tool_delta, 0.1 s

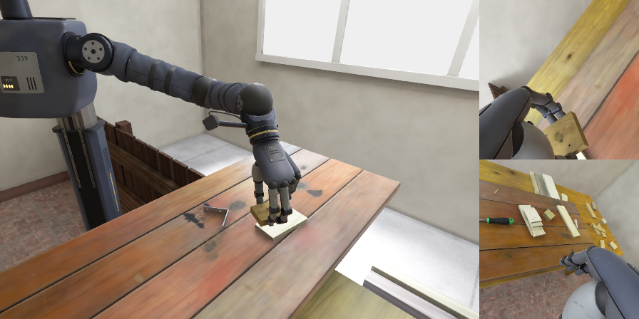R -600 162 350, 0 100 0, 3 0 -100, 96, tips 15 -12 123, 21 106 124, 4 106 125, -13 107 122, -28 104 102. L 63 344 453, 0 100 0, -40 1 91, 46, tips 15 -16 124, 24 -76 125, 7 -77 125, -10 -41 57, -21 -40 53. Camera 430, 1 45 89, 100 -2 0

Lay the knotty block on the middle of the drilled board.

R500501500 L463524507499500488486t502475495i499513498m499513497r499499499l500500500
